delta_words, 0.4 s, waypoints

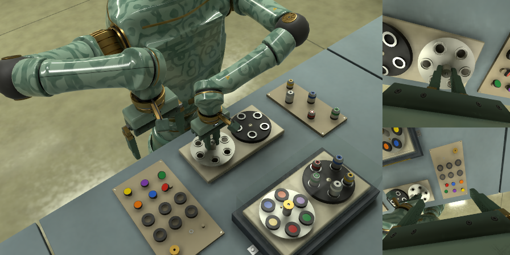R -127 619 525, 0 100 0, -81 0 -59, 110. L -7 852 699, 0 100 0, -81 0 -59, 21. Camera 1764, -6 74 67, 100 8 0

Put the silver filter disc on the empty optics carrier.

R right 1 L right 1 down 5 tipaway 0 close 21
